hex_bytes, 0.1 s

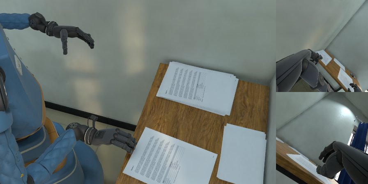R -54 973 481, 82 51 -27, 48 -86 -18, 21, tips 16 28 123, 25 66 124, 6 66 125, -14 66 121. L -270 837 866, 47 29 -83, -86 -5 -50, 96, tips 17 13 122, 29 -106 124, 6 -107 125, -18 -107 121. Camera 1016, -2 80 60, 100 3 0

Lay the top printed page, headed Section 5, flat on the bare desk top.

7FC8377528AF7FE800B1F8007EC80080280E8008008108007FE812800800800800800800800000800800800800800800800800800800800800
